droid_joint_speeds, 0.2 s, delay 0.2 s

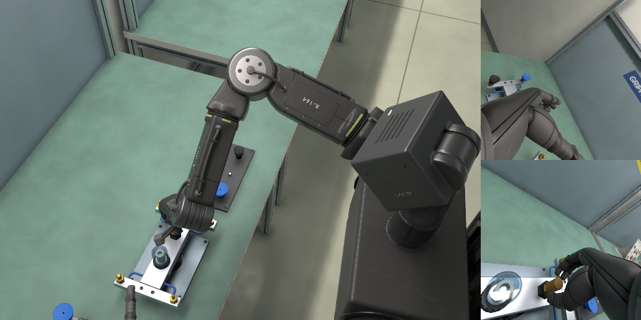R joints 108 17 -129 108 69 -80 138, 502 -106 930, 0 0 -100, 72 -70 0, 29, tips 12 18 105, 20 60 105, 5 60 105, -9 33 53, -18 33 48. L joints 19 55 -15 142 27 -62 149, 501 180 1135, 63 -77 -6, -69 -60 41, 81, tips 13 10 103, 18 -89 104, 3 -89 105, -11 -90 102, -24 -88 86. Torso joints 739. Base. Camera 219 430 1942, 14 -59 -79, -97 -24 1

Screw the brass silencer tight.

[0.12, 0.65, -0.06, 0.13, -0.10, 1.27, -2.11, 0.64, 0.000, 0.000, 0.000, 0.000, 0.000, 0.000, 0.000, 0.000, 0.000, 0.000, 0.008, 0.007, 0.000, 0.000, 0.000, 0.02, -0.01, -0.01, 0.00, 0.00, -0.02, 0.00, 0.00, 0.000, 0.000, 0.000, 0.000, 0.000, 0.000, 0.000, 0.000, 0.000, 0.000, 0.000, 0.000, 0.000, 0.000, 0.000, -0.002, 0.000, 0.000, 0.00]
